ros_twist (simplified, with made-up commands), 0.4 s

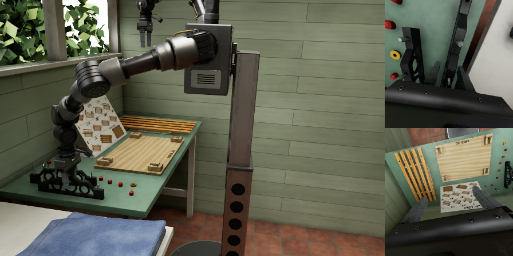R 430 -318 563, 0 0 -100, 0 100 0, 110. L 562 334 38, 0 0 -100, 5 100 -1, 41. Base. Camera -71 1398 642, 13 -95 -30, -99 -14 3

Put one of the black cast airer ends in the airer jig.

right_twist: {linear: {x: 0.000, y: 0.000, z: 0.000}, angular: {x: 0.00, y: 0.00, z: 0.00}}
right_gripper: {position: 0.110}
left_twist: {linear: {x: 0.000, y: 0.000, z: 0.000}, angular: {x: 0.00, y: 0.01, z: 0.00}}
left_gripper: {position: 0.001}
cmd_vel: {linear: {x: 0.000, y: 0.000}, angular: {z: 0.000}}
